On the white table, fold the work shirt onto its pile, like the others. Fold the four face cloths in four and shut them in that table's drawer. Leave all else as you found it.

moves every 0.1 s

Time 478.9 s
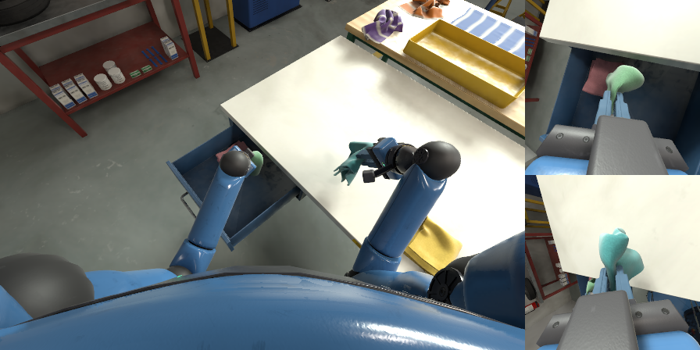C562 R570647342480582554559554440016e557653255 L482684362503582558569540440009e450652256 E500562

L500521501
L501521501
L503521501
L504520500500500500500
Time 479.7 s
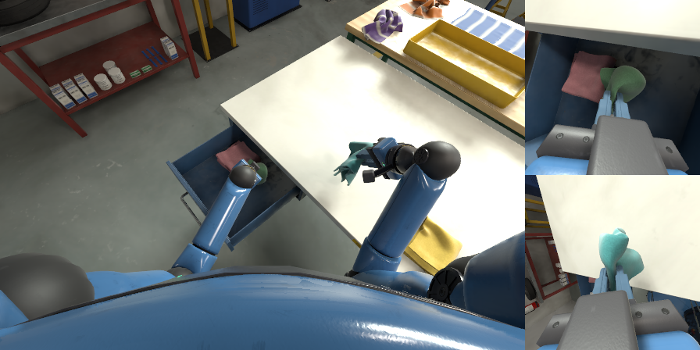C562 R570647342480582554559554440016e557653255 L487702360504583556569538438009e450653255 E500562

L513516492497501498500
L514516492497501497500
L514515492497501497500
L514514492497501497500
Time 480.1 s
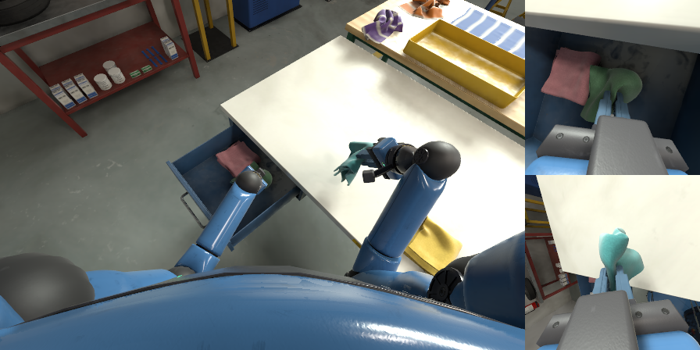C562 R570647342480582554559554440016e557653255 L493708357508585553569533436009e450652255 E500562

L515514492496501497500
L515515493496501498500
L516514495497501497500
L516513497497501497500
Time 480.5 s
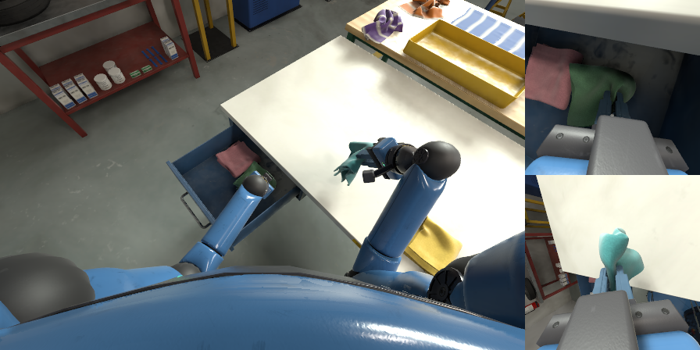C562 R570647342480582554559554440016e557653255 L499715354512587548570527434009e452652257 E500562

L513511498497501498500
L509508499498501498500
L505504499
hold
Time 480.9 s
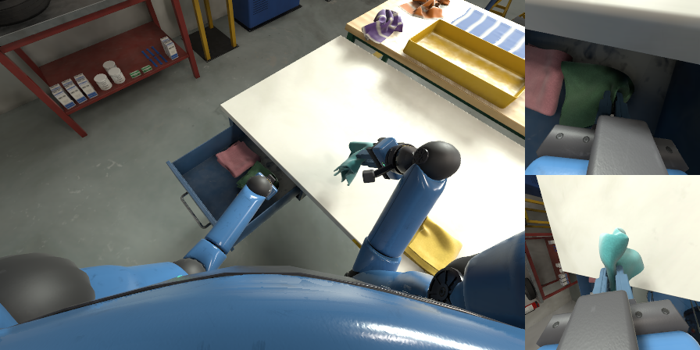C562 R570647342480581554559554440016e557653255 L504718354514588546570524433009e454651260 E500562

L500501500499500500500
hold
L500500500
hold
L500497500
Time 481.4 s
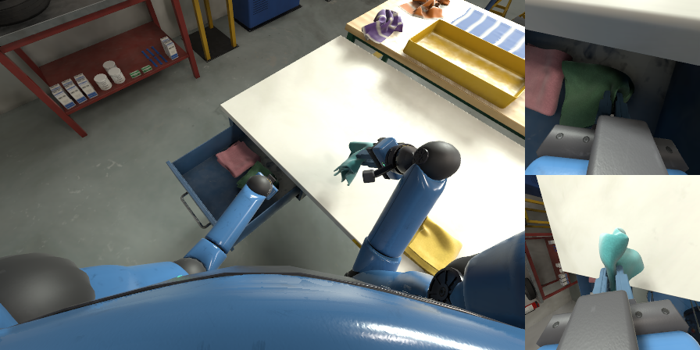C562 R570647342480581554559554440016e557653255 L504718354514588545570523432009e454651260 E500562

L499491500499501499500
L497484501498501498500
L495476503497501497500
L494472505496501497500
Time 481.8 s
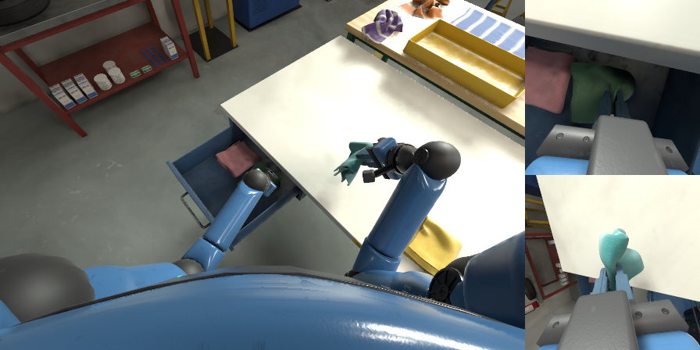C562 R570647342480581554559554440016e557653255 L503713354516589543570521431009e453652260 E500562

L493472505496501497500
L492471506496501497500
L491471506496501497500
L489471507495501496500
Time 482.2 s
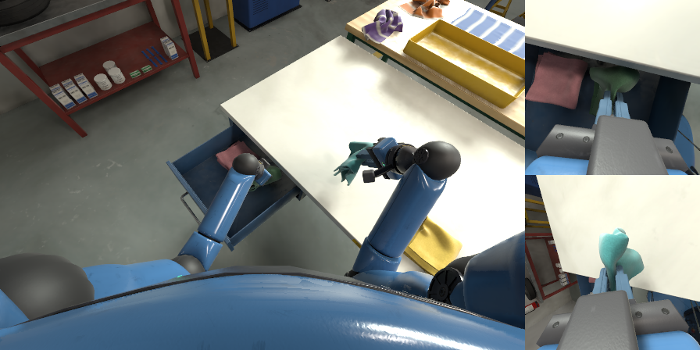C562 R570647342480581554559554440016e557653255 L499699356522590537569512429009e453651262 E500562

L487471508495501496500
L487473509496501496500
L487478511495501496500
L486483514495502497500
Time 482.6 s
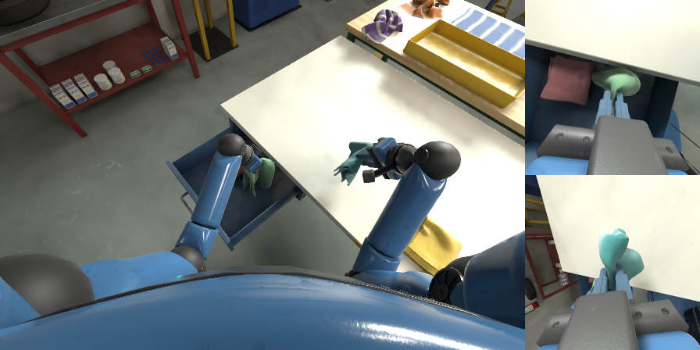C562 R570647342480581554559554440016e557653255 L493687361528591530569503427009e452650268 E500562

L486488515496501497500
L485491517496501497500
L484492520496501497500
L482493522496501496500
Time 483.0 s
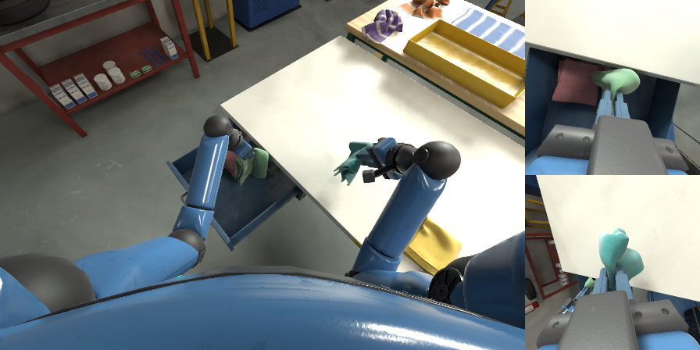C562 R570647342480581554559554440016e557653255 L486683369533591524567495426009e451647278 E500562

L481495523496501497500
L482496522496501497500
L485498518
L490499512499500499500
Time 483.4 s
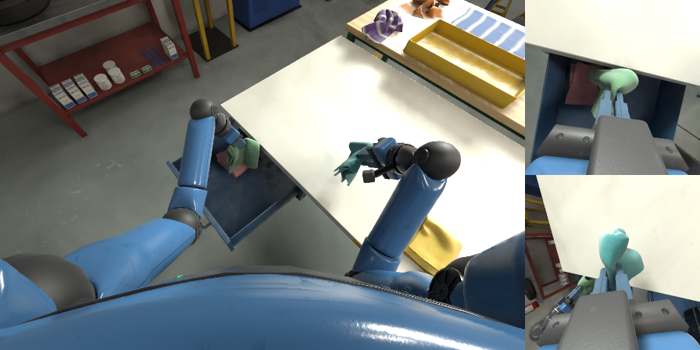C562 R570647341480582554559554440016e557653255 L478681378537591519566488426008e449642288 E500562

L495499505499500499500
L499499500
hold
hold
